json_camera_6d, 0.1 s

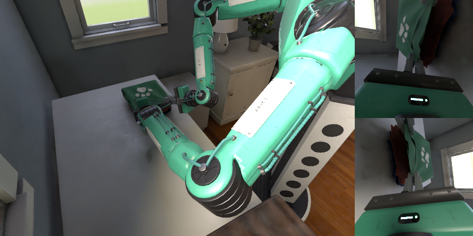R -48 -80 920, -78 0 63, -23 -93 -29, 6. L -160 -44 880, -35 -21 92, 24 92 30, 7. Base. Camera 628, 0 -74 -67
{"right": {"position": [-0.048, -0.080, 0.920], "rotation": [-0.586, 0.368, -0.722, -0.229, -0.930, -0.288], "gripper": 0.006}, "left": {"position": [-0.160, -0.044, 0.880], "rotation": [0.908, -0.320, 0.272, 0.237, 0.925, 0.297], "gripper": 0.007}, "base": [0.000, 0.000, 0.000]}

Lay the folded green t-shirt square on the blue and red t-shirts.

{"right": {"position": [-0.046, -0.073, 0.922], "rotation": [-0.580, 0.389, -0.716, -0.207, -0.920, -0.332], "gripper": 0.005}, "left": {"position": [-0.159, -0.036, 0.883], "rotation": [0.909, -0.314, 0.274, 0.215, 0.916, 0.337], "gripper": 0.007}, "base": [0.000, 0.000, 0.000]}
